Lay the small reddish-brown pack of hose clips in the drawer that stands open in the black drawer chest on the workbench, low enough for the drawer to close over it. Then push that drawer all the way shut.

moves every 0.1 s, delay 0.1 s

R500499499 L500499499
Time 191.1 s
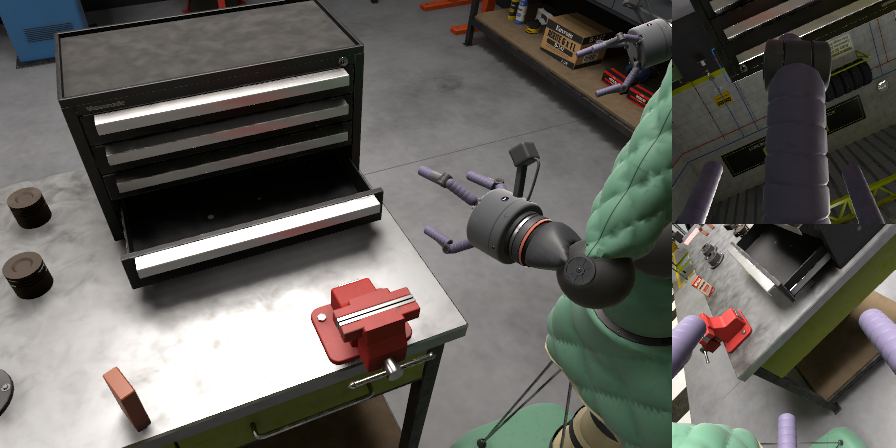C544 R631630494407537493495506600102e718548443 L540625391445521581419507443102e613546383

L494495497
L483488495
L469481492498500501500
R500498498 L457476490495499503500
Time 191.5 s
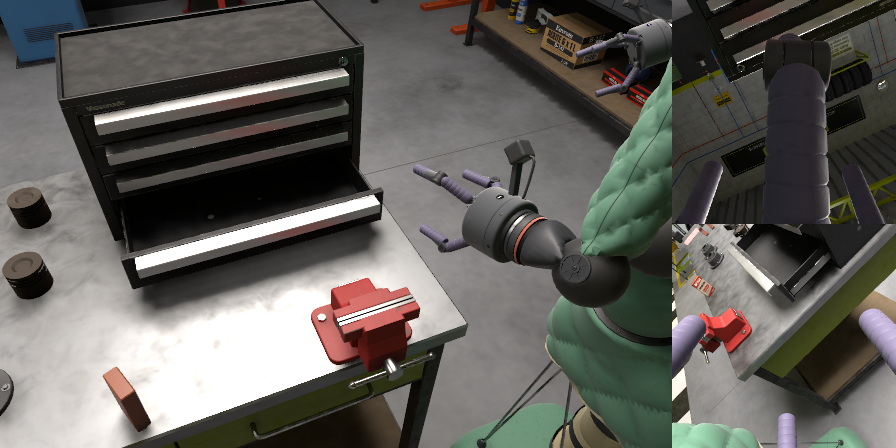C544 R631630494407537493495507600102e718548443 L537623390445521581418507443102e613546382

L453477488490498507500
L454480488485498510500
L457484489481498512500
L460488490479498512500
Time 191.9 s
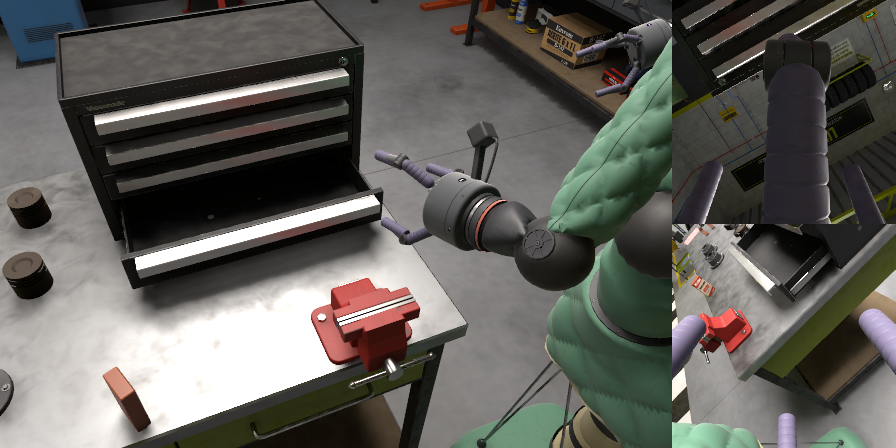C544 R630630494407537493495507600102e718548443 L522616387443527578419495442102e612544377

L462490490478498512500
L463493490477498512500
L465494490477498512500
L466496490477499512500
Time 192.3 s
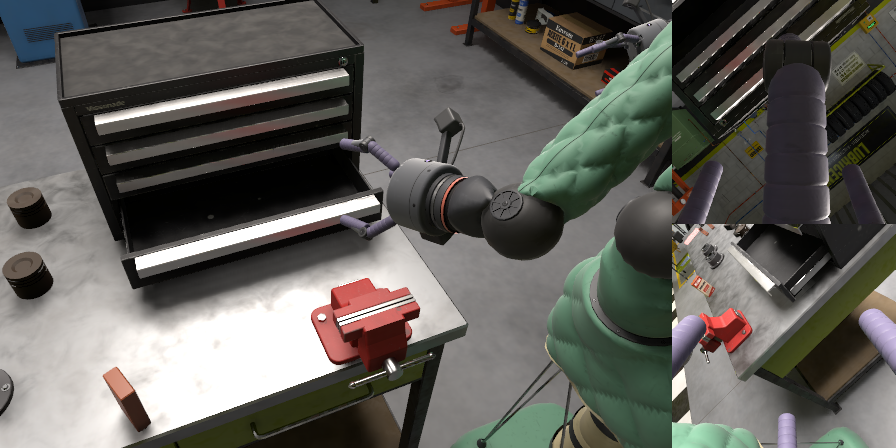C544 R631630494407537493495507600102e718548443 L510614384438537569422470445102e613543374

L467497490476500511500
L468499490476501510500
L469499490476501509500
L469501490476502509500
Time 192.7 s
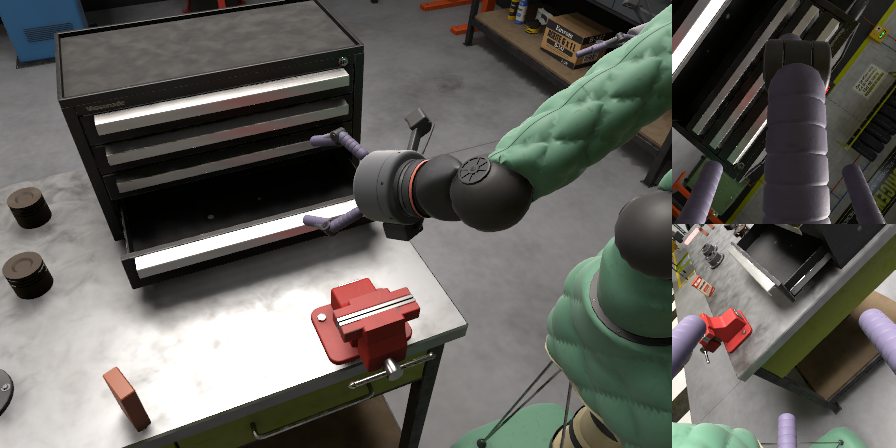C544 R630630494407537493495507600102e718548443 L499613381433546559426448457102e612543370

L470502491475502508500
L471503491475503507500
L471504491475503507500
L471504491476504506500
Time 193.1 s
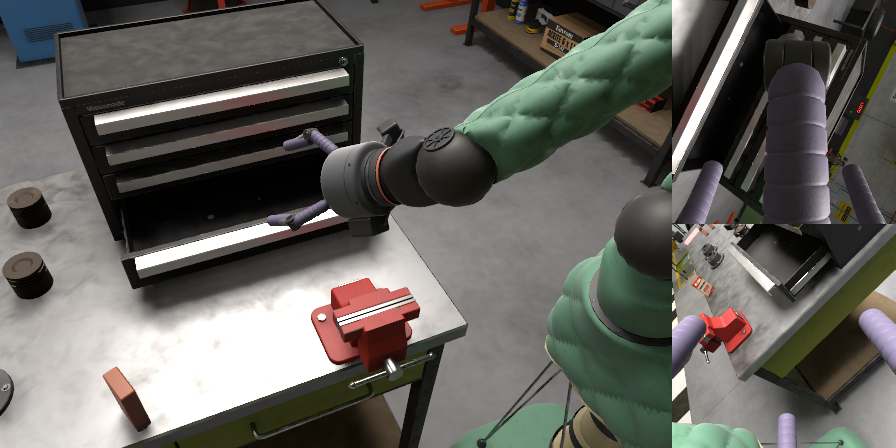C544 R630630494407537493495507600102e718548443 L489614379431554547430433475102e609543366

L472505491476504506500
L473506491475504505500
L473507492475505504500
L473508492475505503500
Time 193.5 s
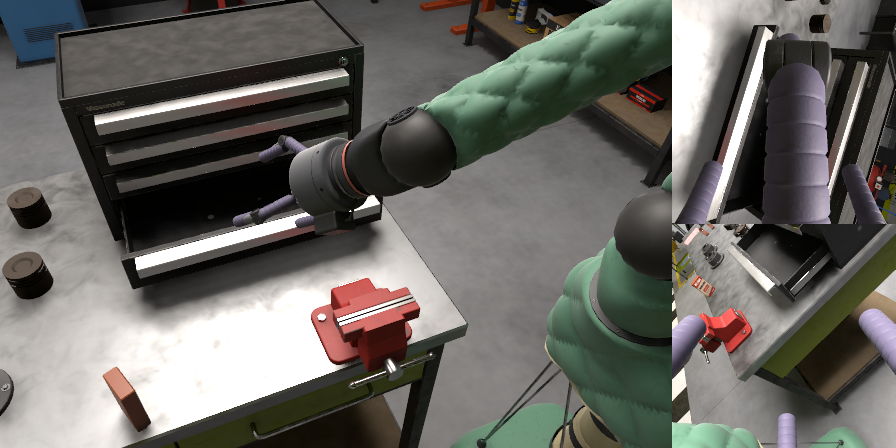C544 R630630494407537493495507600102e718548443 L479617376429562534434425499102e602543362

L473509492476505503500
L474511492476506502500
L475511492477506501500
L477511493478506501500
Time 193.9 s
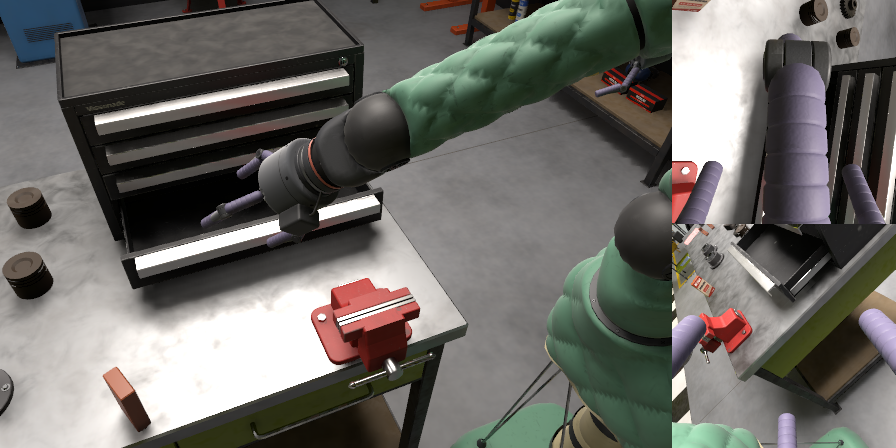C544 R630630494407537493495506600102e718547443 L469621374430569520436427526102e591541360

L479510493479506500500
L480511494480506500500
L480512493479506499500e475510502
L478514492478507499500e473517504
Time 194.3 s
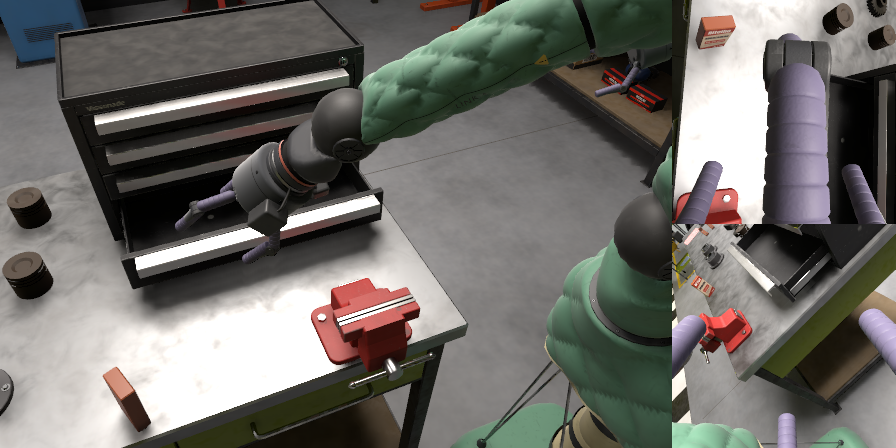C544 R630630494407537493495506600102e718547443 L463625372431572510438435544102e584541359

L477516491477507498500
L477517491476507497500
L477519491476507496500
L477521491476508495500
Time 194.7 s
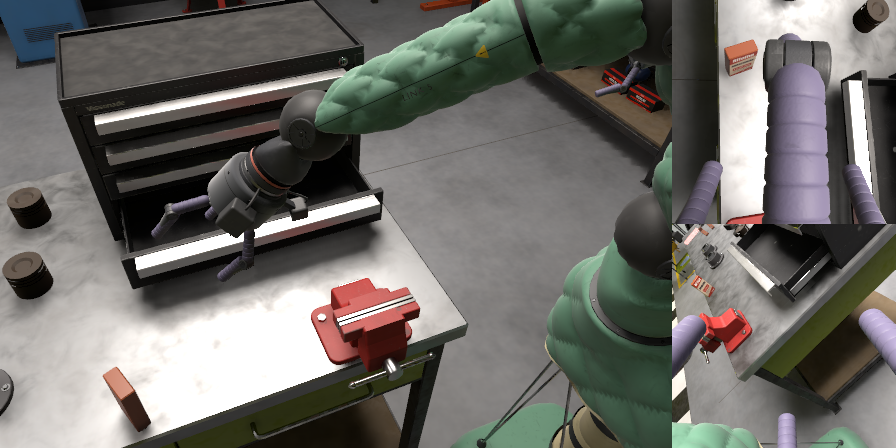C544 R630630494407537493495506600102e718547443 L456631370434575497441451564102e575547361

L477522491477508495500
L477525492477508494500
L478527493477508493500
L479530493477509492500
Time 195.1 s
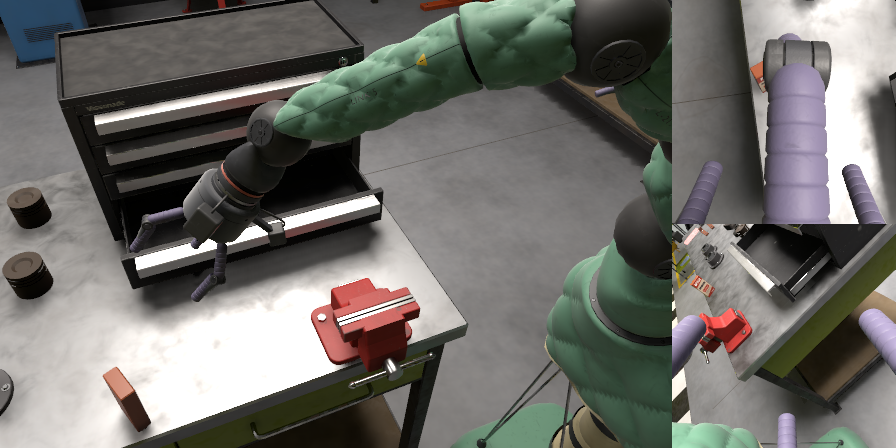C544 R630630494407537493495506600102e718547443 L447640367439577481446477581102e562555364

L479532493478509491500
L479536493478509491500
L479539493479508490500
L480544493479508489500
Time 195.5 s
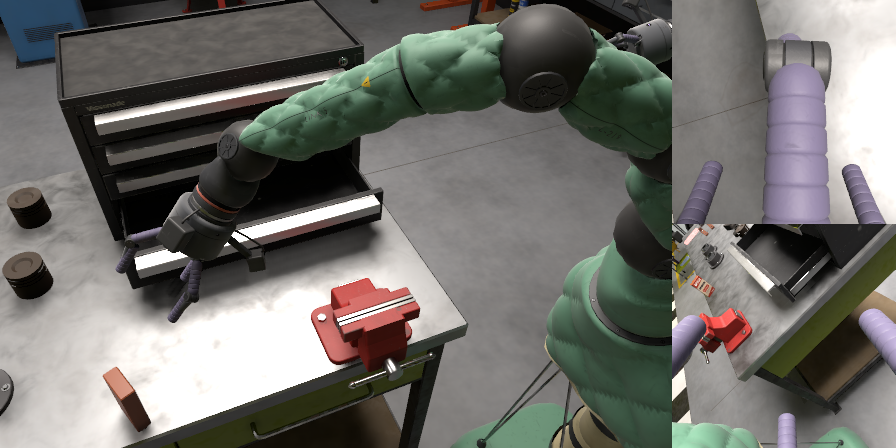C544 R630630494407537493495506600102e718547443 L440650365444577469452500588102e552562367

L480549493479508489500
L482556494481508489500
L483562495484507491500
L486559495489505494500
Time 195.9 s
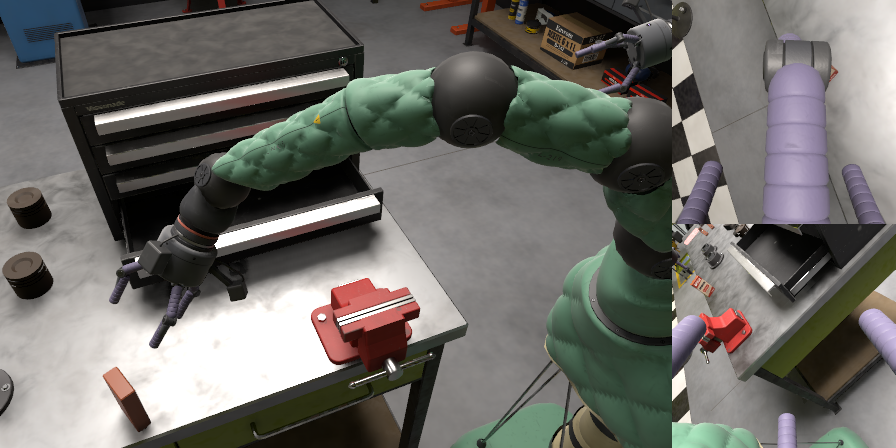C544 R630630494407537493495506600102e719547443 L433667364451576457462526589102e540576372

L490552496
L495535497
hold
L501505499500500500500
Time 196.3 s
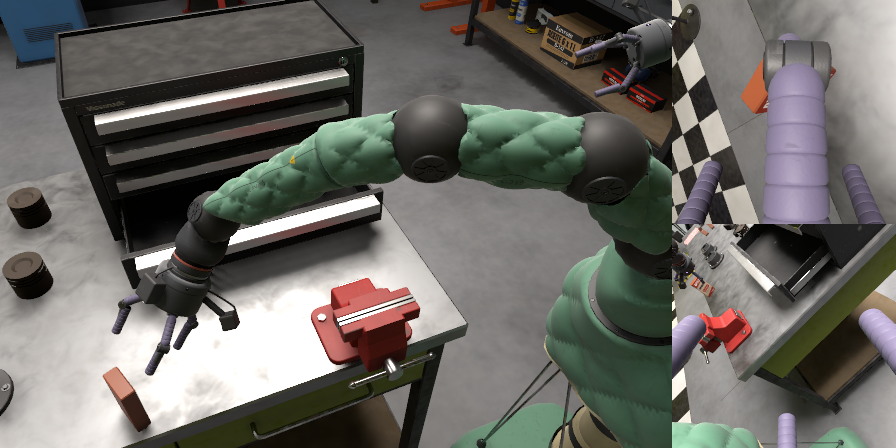C544 R630630494407537493495506600102e719547443 L429683363452574453466534588102e531591374

hold
hold
hold
L495507494
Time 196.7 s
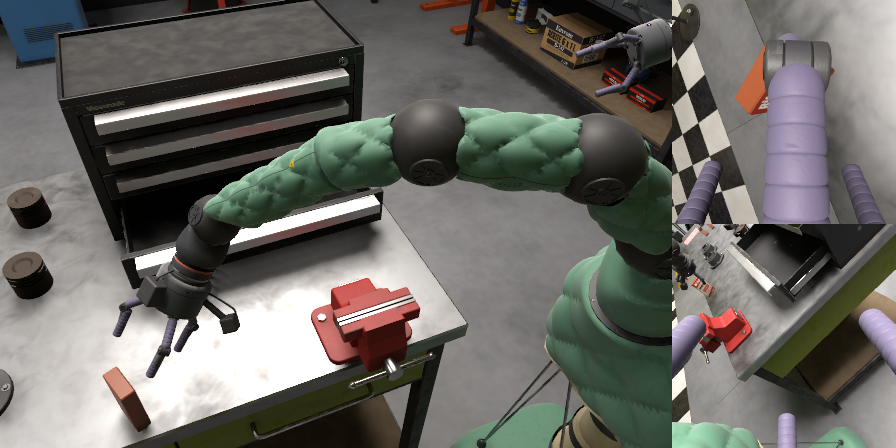C544 R630630494407537493495506600102e719547443 L429684363453574453466534588102e531592374

L490515489
L485526484
L483530483
L486529485
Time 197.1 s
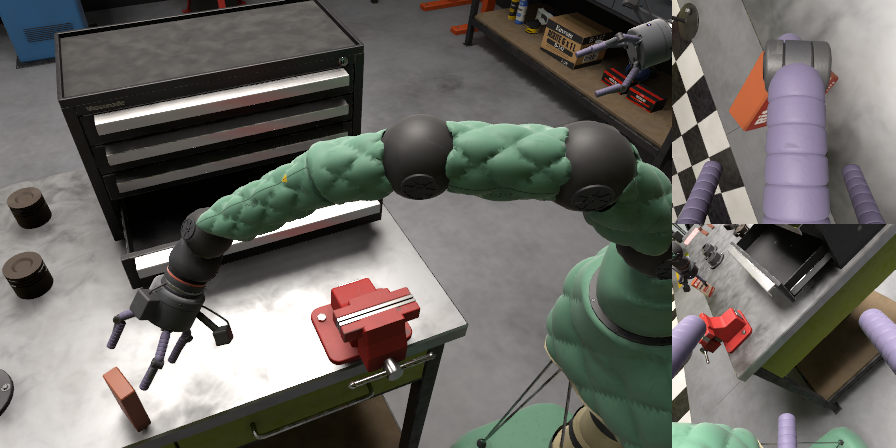C544 R630630494407537493495506600102e719547443 L426690359453575453466534588102e528597374

L491525489
L495515493
hold
hold
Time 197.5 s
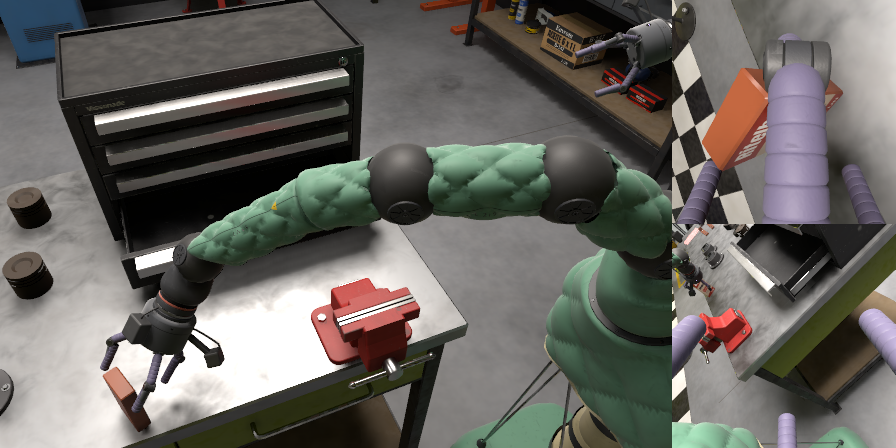C544 R630630494407537493495506600102e719547443 L422698356453575453466534588102e525606373

L501498499500500501460
L502498500500500500460
L502498500500500500460
hold
hold
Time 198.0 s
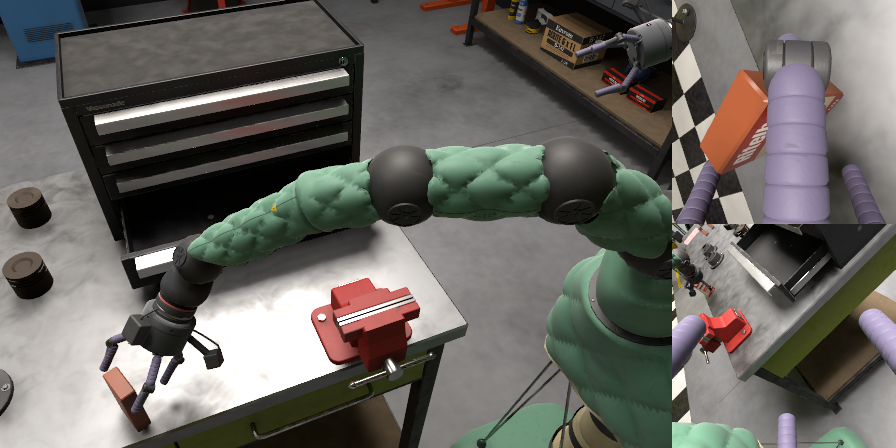C544 R630630494407537493495506600102e719547443 L422698356453574453466534588101e525607373

L501498499500500500461
L501498499
hold
hold
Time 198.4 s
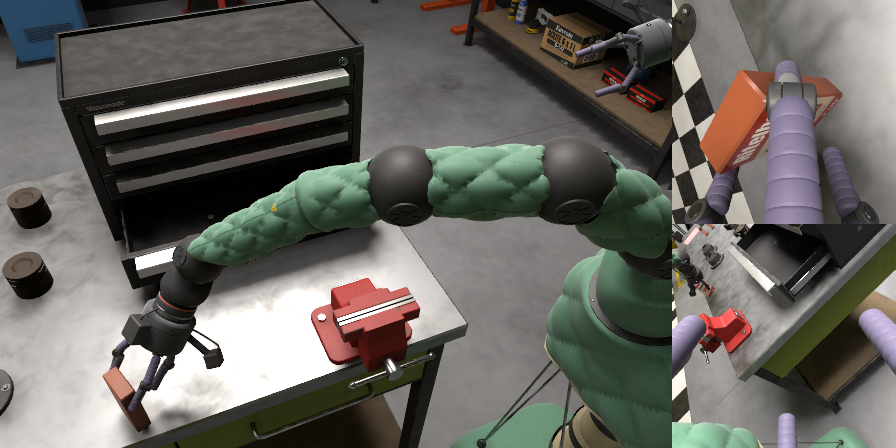C544 R630630494407537493495506600102e719547443 L422698356453574453466534588070e525607373

hold
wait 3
L502486500
L503471502501500500500
L505454507504500497500
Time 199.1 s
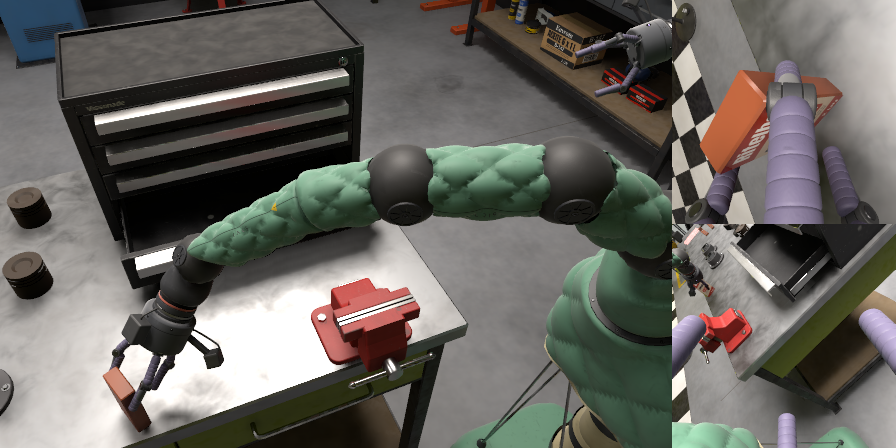C544 R630630494407537493495506600102e719547443 L422697356453575453466534588070e525606373

L508444512509500494500
L512445518514499489500
L515451523518499486500
L518461529520499484500
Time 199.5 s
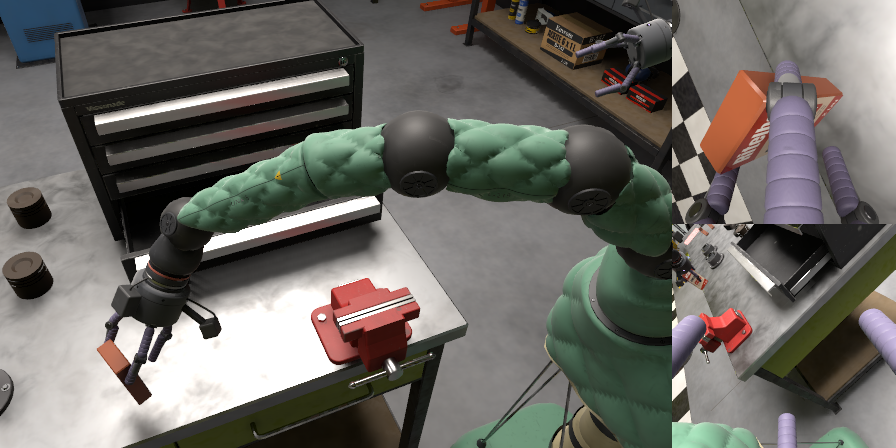C544 R630630494407537493495506600102e719547443 L425681360458582460468527591070e528594372

L520468533521499483500
L522474537521499483500
L524478541521500483500
L526482544521500483500
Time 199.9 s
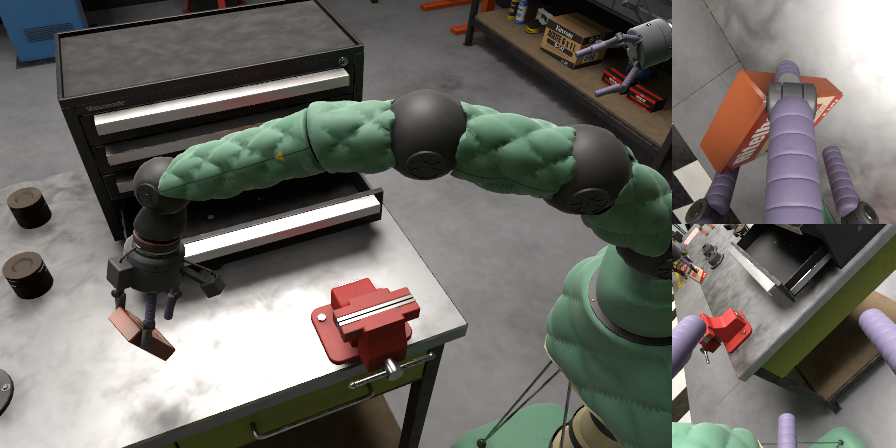C544 R630630494407537493495506600102e719547443 L430671370475595479470513594070e529587371

L528485547521499483500
L529488550520499483500
L531491552520499482500
L532493555520499482500
